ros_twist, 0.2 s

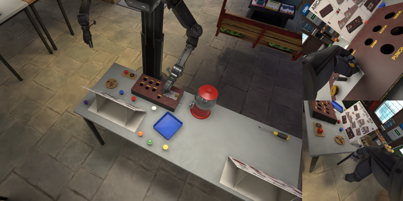R 396 -299 1013, 0 0 -100, 76 65 0, 50, tips 13 8 104, 20 71 106, 5 71 105, -8 34 56, -18 33 50. L 440 410 873, 0 0 -100, -97 25 -1, 9, tips 18 -28 103, 19 -48 103, 6 -52 104, -8 -33 52, -17 -33 47. Base. Camera 1252 721 2090, -47 -25 -84, -48 88 0

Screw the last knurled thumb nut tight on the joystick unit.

right_twist: {linear: {x: 0.003, y: -0.007, z: -0.003}, angular: {x: 0.00, y: 0.00, z: 0.00}}
right_gripper: {position: 0.050}
right_thumb: {thumb_x: 0.000, thumb_y: 0.000, thumb_z: 0.000}
right_index: {index_x: 0.000, index_y: 0.000, index_z: 0.000}
right_middle: {middle_x: 0.000, middle_y: 0.000, middle_z: 0.000}
right_ring: {ring_x: 0.000, ring_y: 0.000, ring_z: 0.000}
right_little: {little_x: 0.000, little_y: 0.000, little_z: 0.000}
left_twist: {linear: {x: 0.002, y: -0.001, z: 0.004}, angular: {x: 0.01, y: 0.00, z: -1.36}}
left_gripper: {position: 0.000}
left_thumb: {thumb_x: 0.010, thumb_y: -0.005, thumb_z: -0.002}
left_index: {index_x: 0.000, index_y: 0.005, index_z: 0.000}
left_middle: {middle_x: 0.000, middle_y: 0.000, middle_z: 0.000}
left_ring: {ring_x: 0.000, ring_y: 0.000, ring_z: -0.005}
left_little: {little_x: -0.003, little_y: 0.000, little_z: -0.008}
cmd_vel: {linear: {x: 0.000, y: 0.000}, angular: {z: 0.00}}
